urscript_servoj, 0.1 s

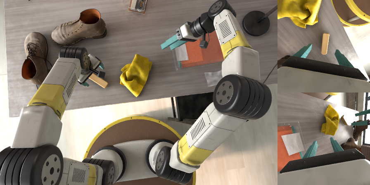R joints 27 34 9 85 22 78 -34, 593 -218 120, -10 64 -76, -10 76 65, 54. L joints -11 14 -6 116 -10 52 54, 504 143 105, -1 0 -100, -68 73 0, 96. Camera 302 -43 942, 11 -1 -99, -13 -99 0
servoj([0.4644, 0.5903, 0.1505, 1.4888, 0.3922, 1.3654, -0.5926]) # right
rq_move(130) # right
servoj([-0.1878, 0.2441, -0.1063, 2.0211, -0.1704, 0.9012, 0.9403]) # left
rq_move(32) # left

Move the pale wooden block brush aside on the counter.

servoj([0.5206, 0.6777, 0.1896, 1.5101, 0.4696, 1.3655, -0.6894]) # right
rq_move(149) # right
servoj([-0.1874, 0.2844, -0.1284, 2.0776, -0.1731, 0.7946, 1.0213]) # left
